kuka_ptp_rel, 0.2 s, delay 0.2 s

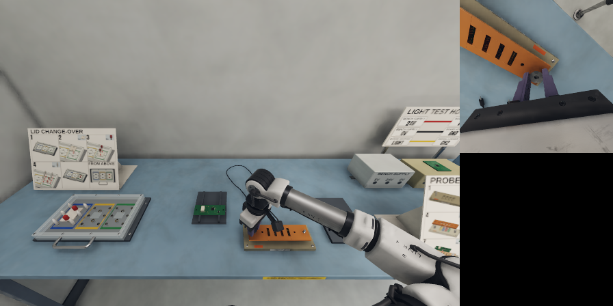R joints 79 92 -90 134 -88 89 7, 578 -76 63, 0 0 -100, -74 68 0, 24. Torso joints 680. Base. Camera 258 1 609, 82 2 -57, 2 -100 0

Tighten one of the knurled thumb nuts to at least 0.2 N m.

PTP_REL {A1 -0.42, A2 -0.14, A3 -0.92, A4 -0.07, A5 -0.89, A6 -0.19, A7 25.28}
GRIP(14.3)
SET_torso({t1 5.5})
